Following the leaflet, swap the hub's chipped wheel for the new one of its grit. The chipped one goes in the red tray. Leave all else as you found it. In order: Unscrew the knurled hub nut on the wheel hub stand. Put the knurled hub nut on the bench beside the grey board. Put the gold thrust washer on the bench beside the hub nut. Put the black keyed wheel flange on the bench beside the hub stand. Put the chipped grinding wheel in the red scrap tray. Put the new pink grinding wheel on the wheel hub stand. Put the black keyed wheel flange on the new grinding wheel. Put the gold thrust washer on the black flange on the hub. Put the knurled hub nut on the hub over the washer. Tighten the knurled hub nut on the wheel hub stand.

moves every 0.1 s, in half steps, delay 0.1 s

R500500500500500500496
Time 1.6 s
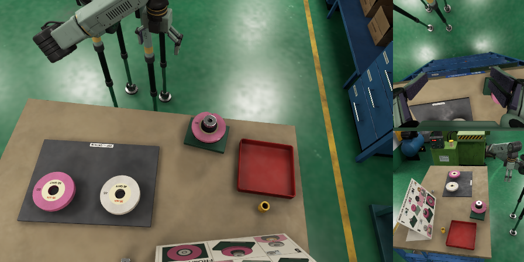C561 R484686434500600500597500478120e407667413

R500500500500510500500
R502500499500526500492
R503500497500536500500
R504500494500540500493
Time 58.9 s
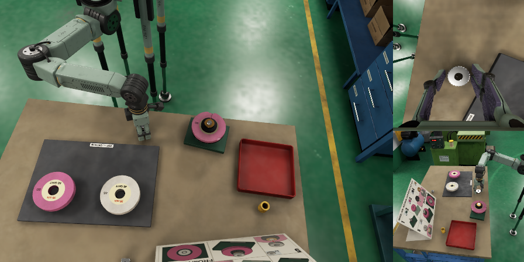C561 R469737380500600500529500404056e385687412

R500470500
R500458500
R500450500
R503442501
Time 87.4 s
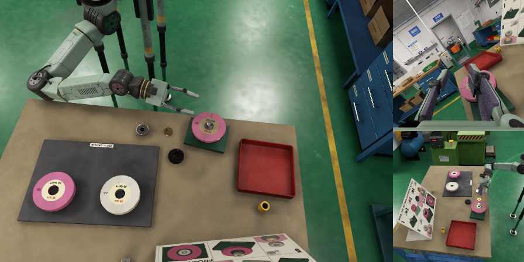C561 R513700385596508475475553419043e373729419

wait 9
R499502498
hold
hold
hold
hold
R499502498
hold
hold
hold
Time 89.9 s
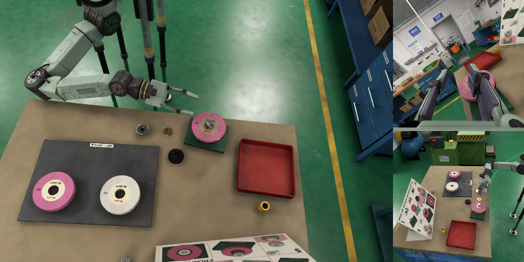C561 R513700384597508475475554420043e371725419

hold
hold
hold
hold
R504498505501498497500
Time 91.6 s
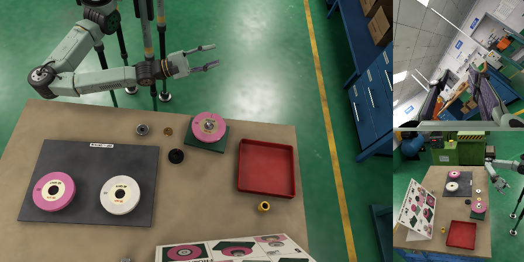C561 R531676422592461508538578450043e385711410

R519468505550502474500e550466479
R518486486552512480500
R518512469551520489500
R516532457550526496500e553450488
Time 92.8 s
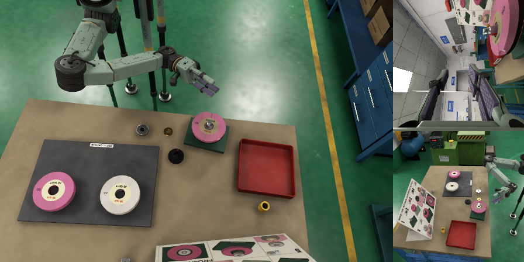C561 R528704404564485424520598498043e415689404

R456554487508532525500e533482502
R460540492506526521500e527482504
R466530496505520517500e521486505
R475518497502516512500e516490502
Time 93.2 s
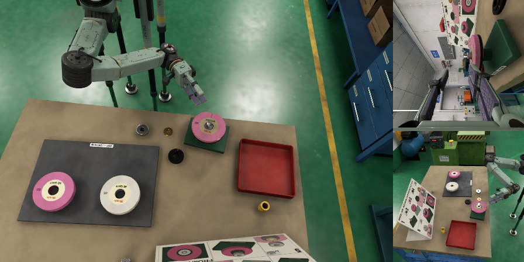C561 R519714402549498413503600500043e420686405

R486510497501510508500
R496504500
hold
hold
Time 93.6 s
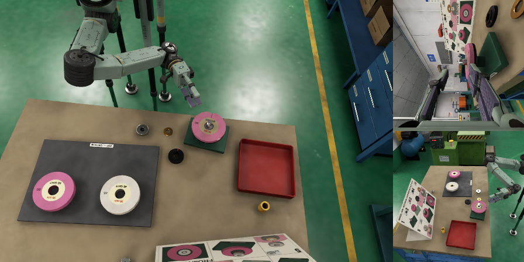C561 R517715402546500411500600500043e421685405

hold
R501504497
R501512497
R501522497
R500530496
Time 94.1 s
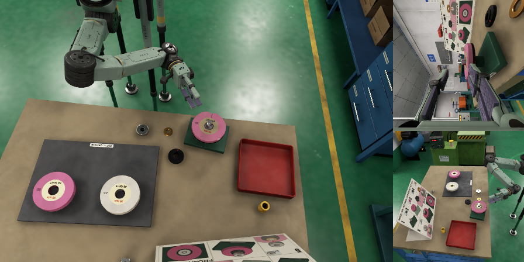C561 R518717401546500411500600500043e422687405

R503534492
R508536488
R512528480
R515518473e504504500
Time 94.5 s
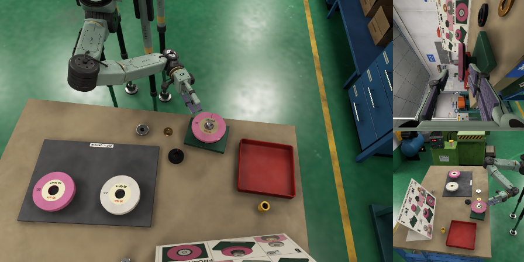C561 R519724399546500411500600500043e423691404

R516508470
R518502469
R516498468
R511498474
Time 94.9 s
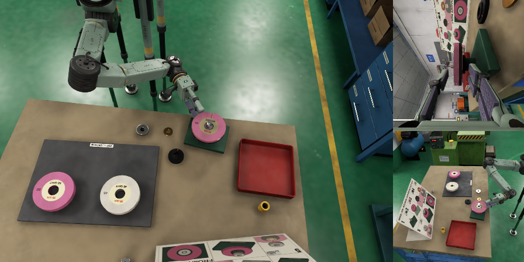C561 R523725392545500411500600500043e423691404

R509500479
R507500484
R505500490
R502500495
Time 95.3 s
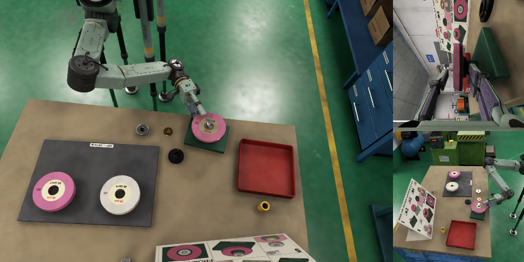C561 R524725389546500411500600500043e422691404

R501500497
hold
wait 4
R500500500500500500460
R500500500500500500460
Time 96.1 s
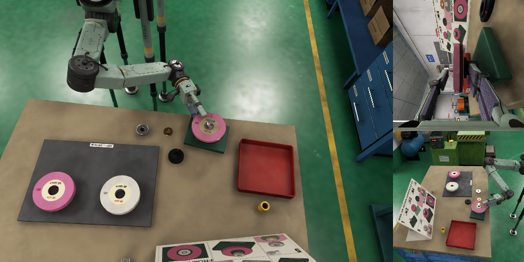C561 R524725388546500411500600500043e422691404

R500500500500500500460
R500500500500500500460
hold
hold
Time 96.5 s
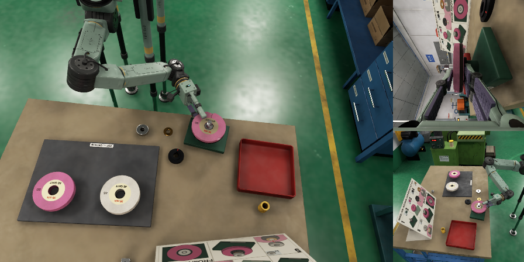C561 R524725388546500411500600500020e422691404

hold
hold
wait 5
R500498500
R500496500
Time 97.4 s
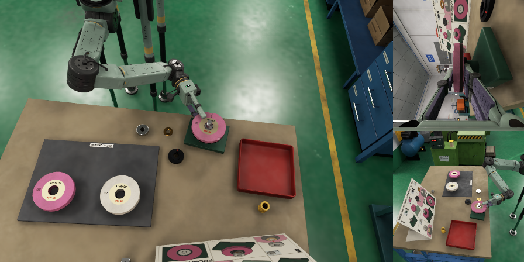C561 R524725388546500411500600500020e422691404

R501494502
R501490502
R501488502
R500484500e501488502
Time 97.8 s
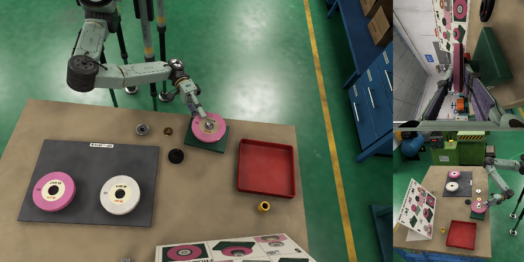C561 R525724388546501411499600501020e422690404

R500484500e499484503
R498482501
R498480501
R498478501497500497500
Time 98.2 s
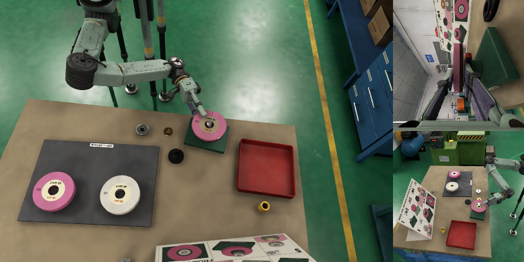C561 R524721388546501411499600501020e421687405

R497478499
R499476498
R502476499
R501476502496500500500
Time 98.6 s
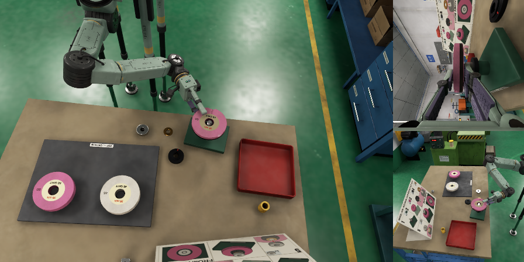C561 R524717388546501411500600501020e420686405

R500474500
R500474500
R501476502e497482503
R501476502
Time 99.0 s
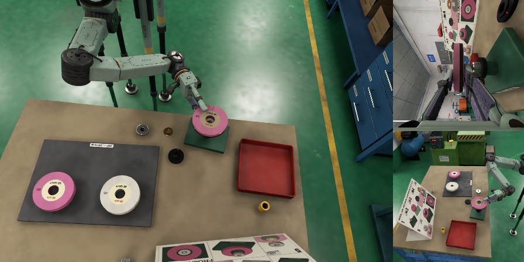C561 R524712388546500411500600500020e419683406

R500476500
R499480498
R500484500
hold
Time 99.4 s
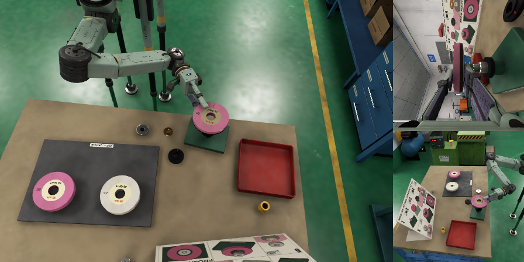C561 R524708388546500411500600500020e418681406

hold
hold
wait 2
R502496499
R506492498500500500500
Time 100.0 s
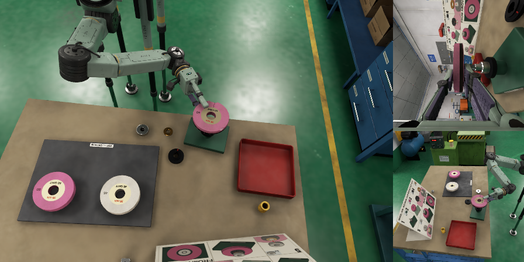C561 R525708388546500411500600500020e418681406

R511488496
R515486494500498500500
R519484493502498499500
R524482491503498501500
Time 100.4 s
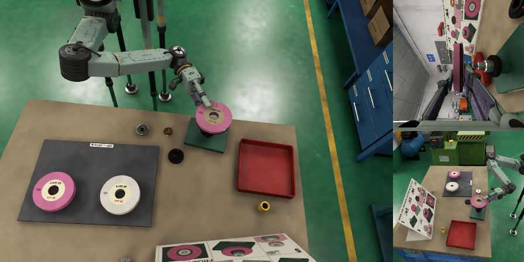C561 R528706387546502411499600502020e419680407

R533480485503498501500e514488503
R538480481505496502500
R542484475506496504500
R548490468506496504500
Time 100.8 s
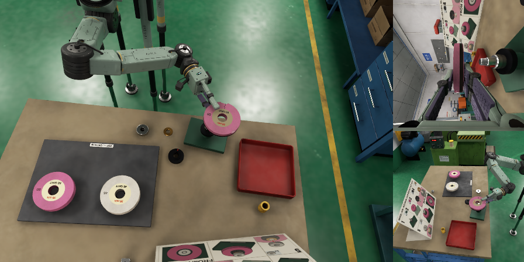C561 R535702383548508413496600507020e422678407

R553496464506496504500
R553500464506494504500e526502501
R551502465506494504500e529502502
R553504464506494504500e530506501
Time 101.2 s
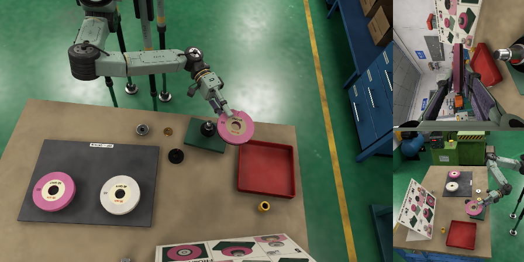C561 R546702375551515415492599513020e428679407

R554508462508494503500e532510500
R552508463508494503500
R550508463506494504500
R548508464507494506500
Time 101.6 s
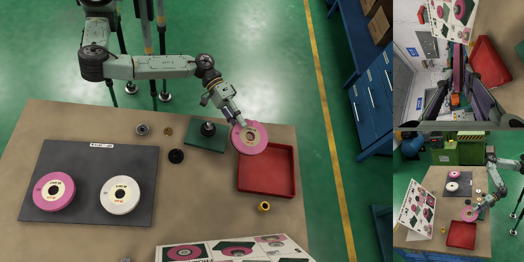C561 R558705367553523418487597519020e435682407

R550510463508496505500
R550512463508496505500e542510507
R548516464507494506500e544508509
R546516463507494506500
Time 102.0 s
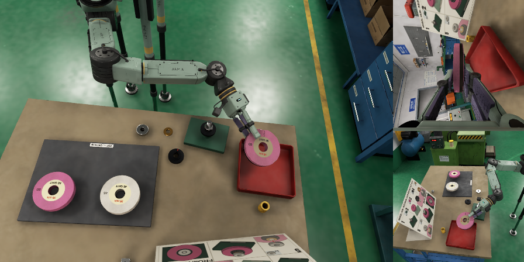C561 R568708359555532422482595526020e444684409

R542518464507496506500
R537520468506496504500
R531524475506496504500
R524526478505496502500
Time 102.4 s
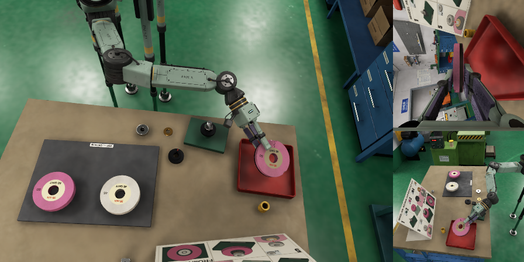C561 R576713352555539426476592531020e453687411

R519526482503498501500
R514530486
R512528491
R510530492
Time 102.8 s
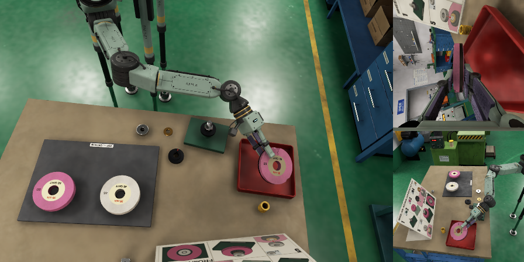C561 R580719348556541428475591532020e457692412

R506526493e510508503
R505524496e507508502
R501518497
R501516497
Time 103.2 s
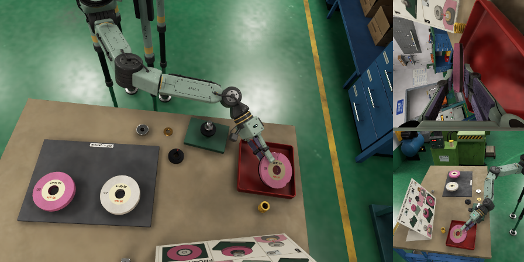C561 R581725347556541428475591532020e459694412

R502514499
R502510499
R500506500
R499504498
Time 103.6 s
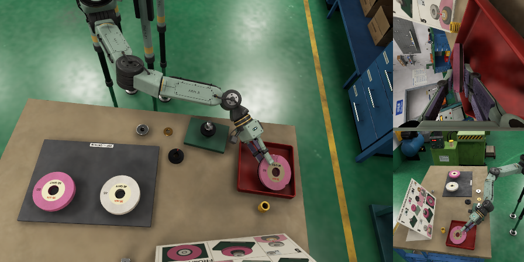C561 R581728347556541427475591532020e459696412

hold
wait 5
R498494501
hold
R500496500
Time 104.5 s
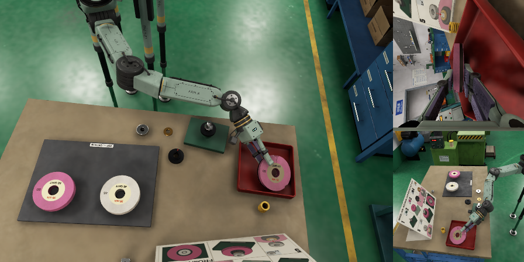C561 R581728347556541428475591532020e459696412

hold
R500500500500500500515
R500498500500500500514
hold
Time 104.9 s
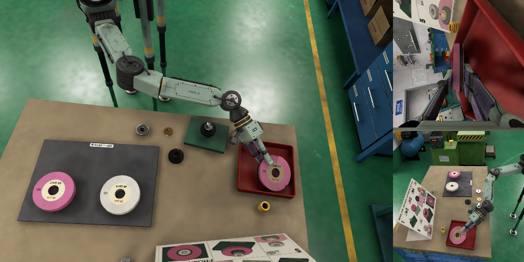C561 R581728346555541428475591533022e460696412

hold
hold
hold
R498500501500500500516
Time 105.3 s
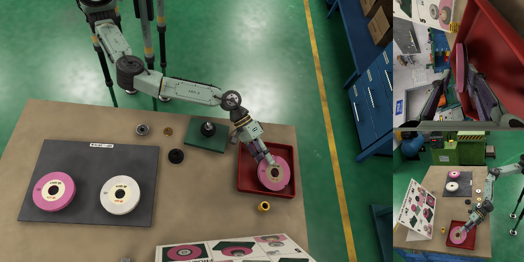C561 R581728346556541428475591532034e460696412

R498502501503500503500
R498502501507500506500
R501502502510500509500
R501502502513500510500
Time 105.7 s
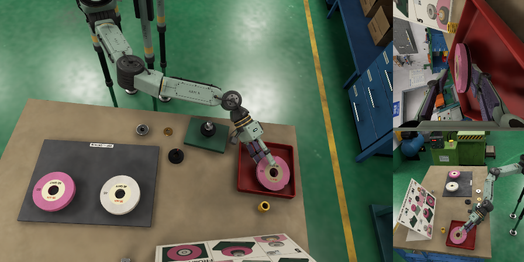C561 R581729346554546429472589536051e461696413

R501504502515500511500
R498504501515500511500
R498504501515500511500
R499506503515500511500
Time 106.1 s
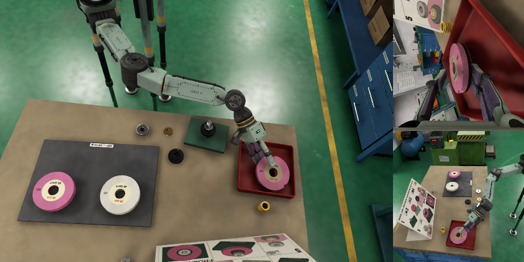C561 R581730347550557435465582546051e465695415

R499506503515500511500
R498504505513500512500
R495502508509500507500
R494500513
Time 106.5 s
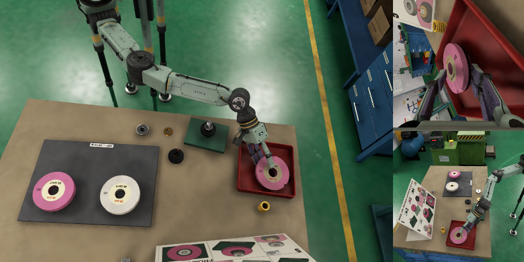C561 R581731348546567441459574553051e469695417

R489498511e484486491
R488498513
R486498514
R486500514
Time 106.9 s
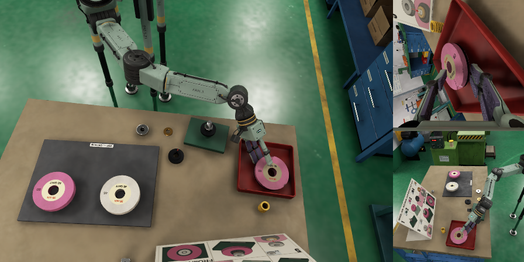C561 R578731350546567441460575553050e465693415

R490498513
R491496510
hold
hold
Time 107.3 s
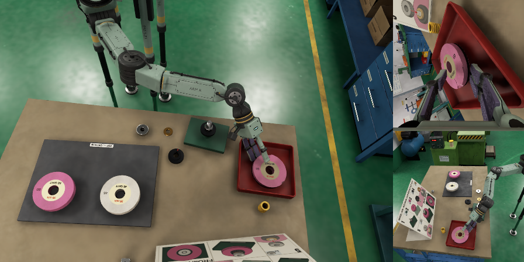C561 R577731352546567441460575553050e462692414

hold
hold
hold
R500502500
hold
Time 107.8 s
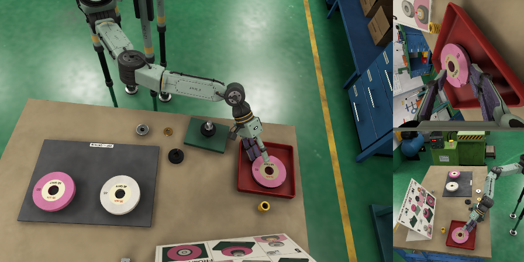C561 R577731352545567441459574553050e462692414

R500502500
hold
hold
R501496502500500500506
R499488503
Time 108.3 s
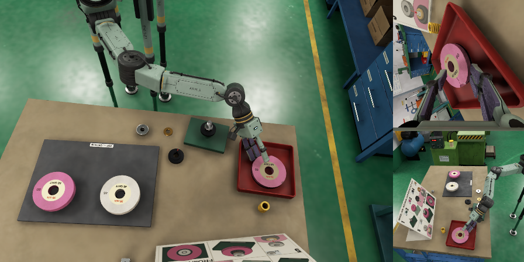C561 R577731352545567441459574553051e462692414

R498476505
R494468507497500499500
R492460512
R486450514497500497500
